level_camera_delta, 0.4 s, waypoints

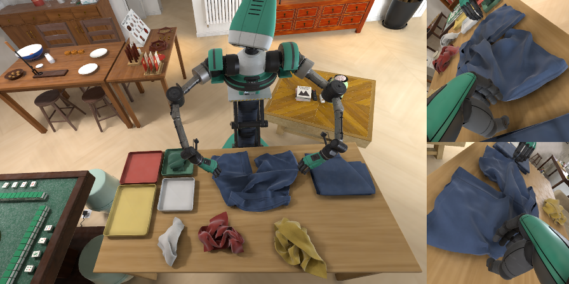R -105 1050 601, 0 100 0, 99 0 -15, 31, tips 15 24 124, 21 70 125, 4 70 125, -13 70 122, -27 72 109. L 423 1049 597, 0 100 0, 99 0 13, 30, tips 15 -24 124, 21 -69 125, 4 -69 125, -12 -70 122, -28 -71 109. Base. Camera 1108, -7 79 61, 100 9 0

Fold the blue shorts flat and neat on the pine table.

R484403556501552500501t500500500i500500500m500500500r500500500l500500500 L502405552500448500499t500500500i500500500m500500500r500500500l500500500 B500500500
